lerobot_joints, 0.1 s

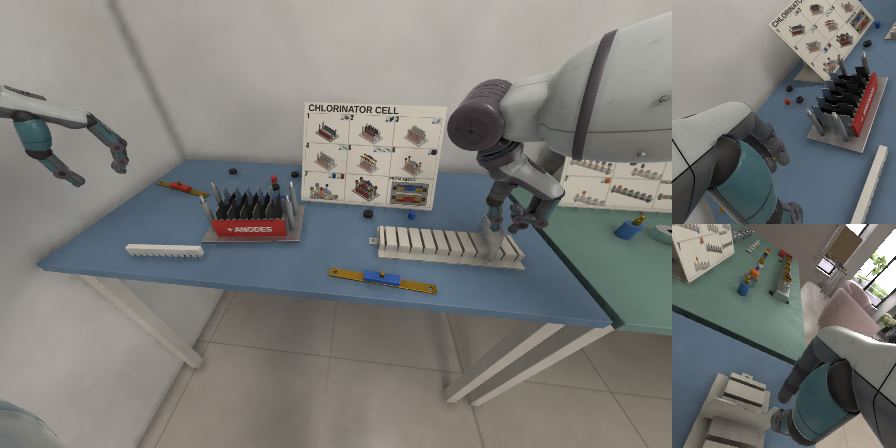R joints 152 29 -118 103 91 -108 152, 727 -175 113, 0 -7 -100, 6 -100 7, 2, tips 22 42 153, 24 74 155, 9 55 93. L joints 21 65 62 110 87 -103 -13, 470 661 206, 0 0 -100, -97 26 0, 50, tips 22 -23 153, 30 -93 154, 6 -93 154. Torso joints 290. Camera 254 31 428, 71 28 -65, 37 -93 0
{"right_j1.pos": 152.3, "right_j2.pos": 28.8, "right_j3.pos": -118.4, "right_j4.pos": 103.5, "right_j5.pos": 91.5, "right_j6.pos": -108.3, "right_j7.pos": 152.3, "right_grip.pos": 2, "right_thumb_x.pos": 21.6, "right_thumb_y.pos": 42.0, "right_thumb_z.pos": 153.4, "right_index_x.pos": 23.8, "right_index_y.pos": 74.3, "right_index_z.pos": 154.7, "right_middle_x.pos": 8.8, "right_middle_y.pos": 54.7, "right_middle_z.pos": 93.0, "left_j1.pos": 21.0, "left_j2.pos": 64.6, "left_j3.pos": 61.7, "left_j4.pos": 110.1, "left_j5.pos": 87.0, "left_j6.pos": -103.0, "left_j7.pos": -12.7, "left_grip.pos": 42, "left_thumb_x.pos": 21.7, "left_thumb_y.pos": -22.7, "left_thumb_z.pos": 153.1, "left_index_x.pos": 29.6, "left_index_y.pos": -92.8, "left_index_z.pos": 154.4, "left_middle_x.pos": 6.0, "left_middle_y.pos": -93.5, "left_middle_z.pos": 154.3, "t1.pos": 289.8}

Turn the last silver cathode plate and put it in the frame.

{"right_j1.pos": 151.9, "right_j2.pos": 28.8, "right_j3.pos": -118.5, "right_j4.pos": 103.6, "right_j5.pos": 91.2, "right_j6.pos": -108.0, "right_j7.pos": 152.5, "right_grip.pos": 2, "right_thumb_x.pos": 21.6, "right_thumb_y.pos": 41.8, "right_thumb_z.pos": 153.5, "right_index_x.pos": 23.8, "right_index_y.pos": 74.3, "right_index_z.pos": 154.7, "right_middle_x.pos": 8.8, "right_middle_y.pos": 54.3, "right_middle_z.pos": 92.2, "left_j1.pos": 21.0, "left_j2.pos": 64.6, "left_j3.pos": 61.7, "left_j4.pos": 110.0, "left_j5.pos": 87.0, "left_j6.pos": -102.9, "left_j7.pos": -12.7, "left_grip.pos": 42, "left_thumb_x.pos": 21.7, "left_thumb_y.pos": -22.5, "left_thumb_z.pos": 153.4, "left_index_x.pos": 29.6, "left_index_y.pos": -92.2, "left_index_z.pos": 154.8, "left_middle_x.pos": 5.9, "left_middle_y.pos": -93.4, "left_middle_z.pos": 154.0, "t1.pos": 289.8}
